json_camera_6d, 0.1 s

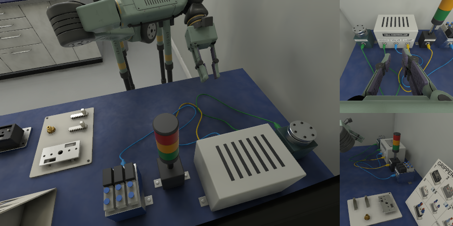R 123 -120 537, 22 97 -6, -97 22 -11, 27. Base. Camera 1394, -4 -63 -77
{"arm": {"position": [0.123, -0.120, 0.537], "rotation": [0.095, -0.087, -0.992, -0.970, 0.216, -0.112], "gripper": 0.027}, "base": [0.000, 0.000, 0.000]}

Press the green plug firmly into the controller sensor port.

{"done": true}
